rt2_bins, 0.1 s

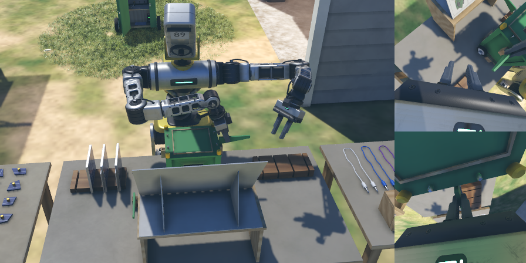R 349 159 246, 0 33 -94, -100 1 0, 7. L 445 343 330, 29 -41 -86, -82 -57 0, 30. Base. Camera 1713 -99 1334, -79 8 -61, 10 100 0

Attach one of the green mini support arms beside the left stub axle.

0 128 127 125 128 128 128 255 128 128 128 128 128 128 186 128 128 128
